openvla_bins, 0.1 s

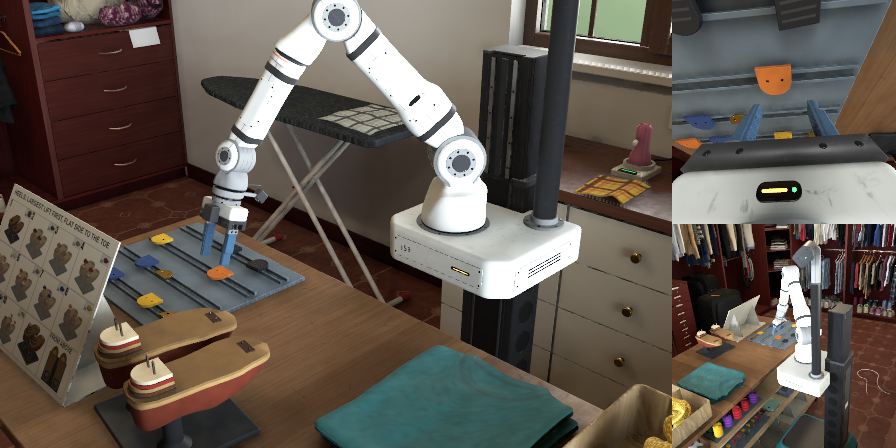R -269 69 1663, -22 96 16, 68 27 -68, 63. Base. Camera 806, -2 -91 -41

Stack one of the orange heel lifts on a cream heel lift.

128 128 130 128 128 128 146 128 128 128
